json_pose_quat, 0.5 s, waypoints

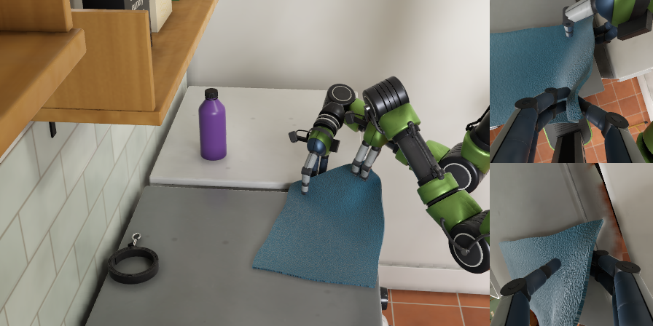R 566 -283 28, 21 45 -87, -27 -82 -50, 30, tips 0 -24 145, 12 23 146, -12 23 147. L 442 -221 117, 26 -6 -96, -41 -91 -5, 0, tips 0 6 143, 12 -9 145, -12 -10 145. Camera 545 1277 970, 10 -87 -49, -99 -11 -1
{"right": {"position": [0.566, -0.283, 0.028], "rotation": [0.250, -0.952, 0.161, -0.068], "gripper": 0.030, "thumb": [0.000, -0.024, 0.145], "index": [0.012, 0.023, 0.146], "middle": [-0.012, 0.023, 0.147]}, "left": {"position": [0.442, -0.221, 0.117], "rotation": [0.004, 0.969, -0.209, 0.134], "gripper": 0.000, "thumb": [0.000, 0.006, 0.143], "index": [0.012, -0.009, 0.145], "middle": [-0.012, -0.010, 0.145]}}

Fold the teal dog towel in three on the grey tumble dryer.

{"right": {"position": [0.565, -0.287, 0.024], "gripper": 0.014, "thumb": [0.000, -0.017, 0.145], "index": [0.012, 0.015, 0.147], "middle": [-0.012, 0.014, 0.147]}, "left": {"thumb": [0.000, -0.001, 0.140], "index": [0.012, -0.003, 0.142], "middle": [-0.012, -0.002, 0.142]}}
